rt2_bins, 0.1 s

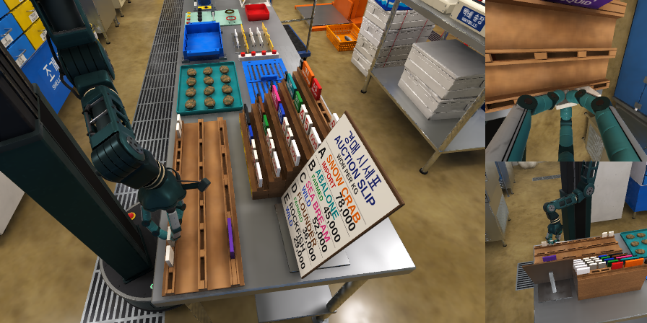R 95 -356 857, -14 -33 -94, -78 -55 31, 9, tips 0 -12 153, 8 5 153, -15 9 153. Base. Camera 115 -682 1411, 31 58 -75, 87 -49 -3

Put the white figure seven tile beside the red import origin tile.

0 128 129 132 128 128 128 255 128 133 124 122 124 122 135 124 122 128 128 128
